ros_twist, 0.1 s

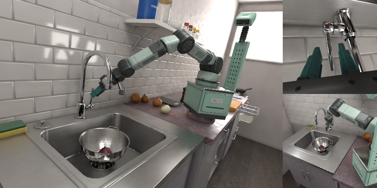R 717 137 298, 64 -18 -74, 34 94 6, 36. Camera 624 1048 547, -17 -96 -23, -98 13 16

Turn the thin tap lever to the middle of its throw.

twist: {linear: {x: 0.075, y: -0.031, z: -0.009}, angular: {x: 0.00, y: 0.00, z: 0.00}}
gripper: {position: 0.036}
